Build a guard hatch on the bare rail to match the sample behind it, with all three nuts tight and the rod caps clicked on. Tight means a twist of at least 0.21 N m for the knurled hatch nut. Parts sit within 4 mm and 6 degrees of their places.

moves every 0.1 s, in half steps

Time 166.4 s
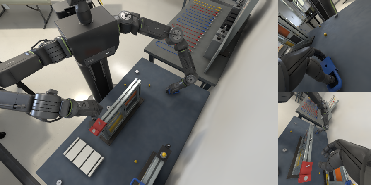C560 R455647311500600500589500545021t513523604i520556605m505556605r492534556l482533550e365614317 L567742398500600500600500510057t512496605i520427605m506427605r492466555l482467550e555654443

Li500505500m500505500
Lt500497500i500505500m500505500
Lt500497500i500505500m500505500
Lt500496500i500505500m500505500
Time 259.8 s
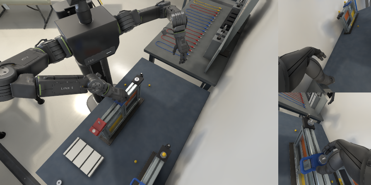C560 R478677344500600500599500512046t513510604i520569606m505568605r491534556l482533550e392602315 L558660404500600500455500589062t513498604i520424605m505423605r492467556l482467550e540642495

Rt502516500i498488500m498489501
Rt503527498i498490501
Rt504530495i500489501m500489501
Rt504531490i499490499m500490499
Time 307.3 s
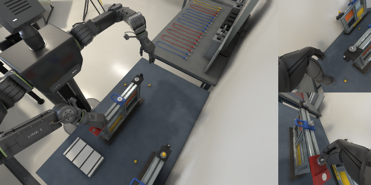C560 R457677310500600500599500513000t513552596i519551606m503552606r492534555l482533550e381610256 L513660402500600500427500568062t513498604i520424605m505423605r492467556l482467550e464642481

R465504500500560500500i497485494m500497498
R467506501502566499500t507477508i498483493m500494497e541492513
R471506502502568499500t507479508m500490495
R473508501499564498500t507481508i498482493m500489495e564478530
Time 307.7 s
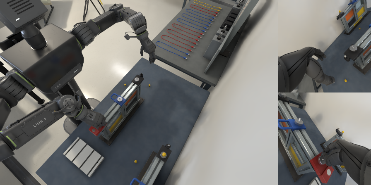C560 R455677311500600500597500475000t519545597i518556606m503558607r492534555l482533550e388609258 L513660403500600500427500568062t513498604i520424605m505423605r492467556l482467550e464642481

R477506498499546498500t504491503e549480526
R479506498t504502500e527488515
Rt505512496
Rt504513496
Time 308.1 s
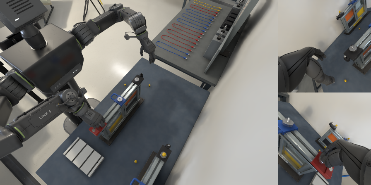C560 R455677311502600500590498457000t521546597i517558607m502560607r492534555l482533550e393606261 L513660402499600500427500568062t513498604i520424605m505423605r492467556l482467550e464642481

Rt501514496
R478504496499506504500t493503501
R479504498501522504500t490497502e525476522
R479504500501540502500t490495502e543454542
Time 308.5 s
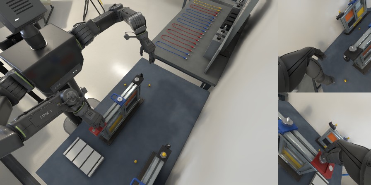C560 R455677312501600500589499454000t520553596i517558607m502560607r492534555l482533550e394605262 L513660402500600500427500568062t513498604i520424605m505423605r492467556l482467550e464642481

R479504500501552502500e552438560
R479504500501556502500e553436570
R477504498501558504500t495496502e549436578
R477504498501558504500t495493502e546440583
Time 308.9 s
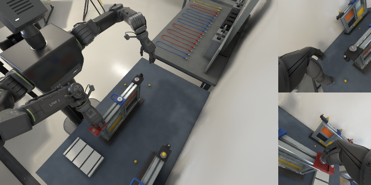C560 R456677312502600500570499429000t516551596i517557607m502561607r492534555l482533550e403593273 L513660402499600500427500568062t513498604i520424605m505423605r492467556l482467550e464642481

R477506498499558504500t494491503e545446585
R475506501499556502500t494490503e540454582
R473504499501540502500t494490504e527472559
R471504500501524502500t494491505
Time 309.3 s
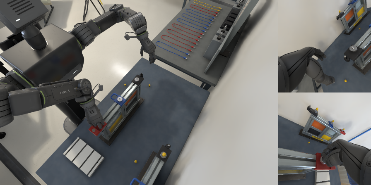C560 R457677312502600500546499411000t514548596i517553606m503561607r492534555l482533550e408584287 L513660402499600500427500568062t513498604i520424605m505423605r492467556l482467550e464642481

hold
hold
hold
R473506493t499502500i499487495m500487496
R480506487t500501500i499495499m500495499
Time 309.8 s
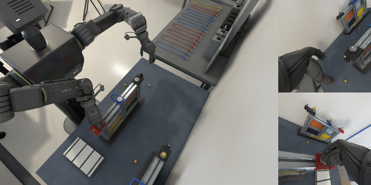C560 R457676312502600500543499410000t514547597i517553606m503562608r492534555l482533550e409584288 L513660402499600500427500568062t513498604i520424605m505423605r492467556l482467550e463642481

R483506484t500499500i500501500m500501500
R487506485501498504500t499498500i499501500m500502500
R492506488501462502500t498496501i499500499m500503500
R496504493501420502500t496496501i499499499m500504500
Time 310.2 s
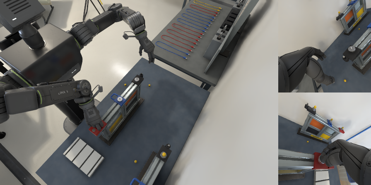C560 R456677311501600500549500413000t518547596i518558607m503563608r492534555l482533550e407585285 L512660402500600500427500568062t513498604i520424605m505423605r492467556l482467550e464642481

R493504496501392502500t495487504i499503499m500505499e427534410
R491504498500382500500t493470508i500509499m501507499e410576378
R491504496500380500500t492457508i501512499m502508498e398602373
R491504496500378500500t491451506i502508499m502504498e397606392
